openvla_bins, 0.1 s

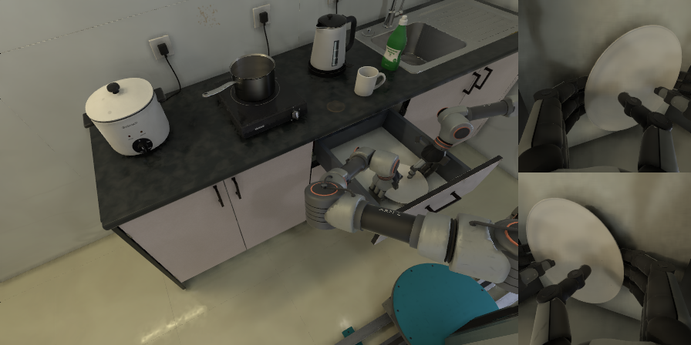R 641 7 1112, -25 71 66, 86 -14 48, 39, tips 0 -30 145, 23 28 147, 0 27 146, -23 28 147. L 513 64 1083, 42 41 81, 79 -60 -11, 40, tips 0 30 145, 23 -28 146, 0 -28 146, -23 -28 146. Base. Camera 1605, -9 -61 -79

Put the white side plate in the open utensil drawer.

128 128 128 128 128 128 77 128 128 128 128 128 128 128 128 128 128 128 128 128 128 128 128 128 128 79 128 128 128 128 128 128 128 127 129 128 128 128 128 128 128
